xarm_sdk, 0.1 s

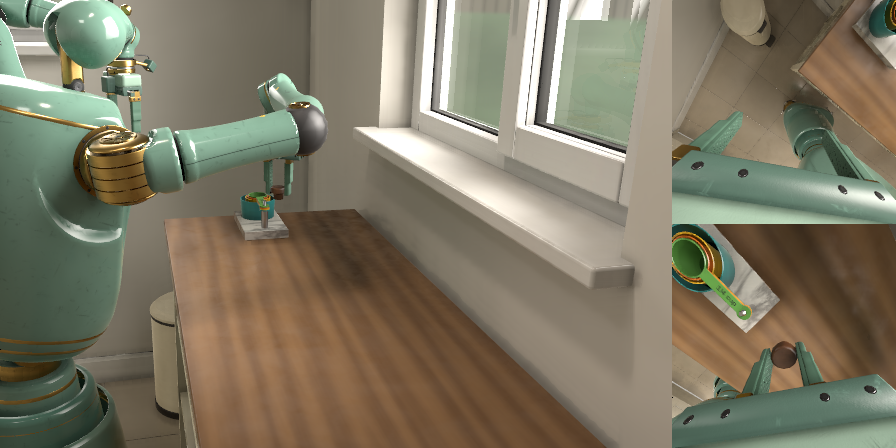R 552 -66 137, 0 0 -100, 59 -81 0, 32. L 366 303 246, 0 0 -100, 0 -100 0, 110. Base. Camera -349 -1294 541, 63 72 -30, 76 -65 3
right.set_servo_cartesian([551.5, -66.4, 136.8, 179.9, 0.3, 35.9])
right.set_gripper_position(251)
left.set_servo_cartesian([366.2, 303.2, 245.9, -179.9, 0.0, 0.1])
left.set_gripper_position(850)
base.move(0.0, 0.0, 0.0)

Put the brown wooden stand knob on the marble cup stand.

right.set_servo_cartesian([556.7, -43.2, 136.2, 179.6, -0.1, 43.9])
right.set_gripper_position(191)
left.set_servo_cartesian([366.2, 303.4, 245.9, -180.0, 0.0, 0.1])
